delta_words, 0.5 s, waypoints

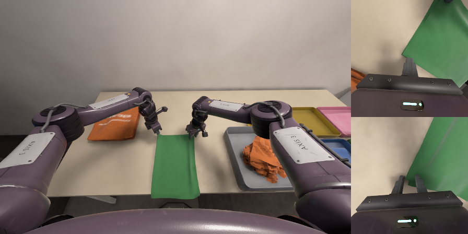R 114 710 425, -8 100 -3, -90 -8 -43, 31. L -109 649 418, 14 99 0, 49 -7 -87, 0. Base. Head 0 50. Camera 724, 0 77 64, 100 0 0

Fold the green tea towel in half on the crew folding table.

R left 3 down 3 near 1 tipaway 0 close 13 L right 1 up 1 tipaway 0 B500500500
